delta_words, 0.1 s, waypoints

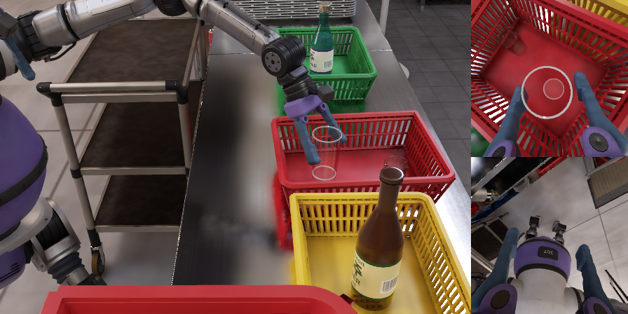R -407 377 756, 0 100 0, -73 0 -69, 100. L 167 619 895, 41 84 -36, -67 0 -75, 82. Camera 699, -2 58 81, 100 4 0

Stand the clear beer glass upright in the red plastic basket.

R right 0 L up 2 tipaway 0
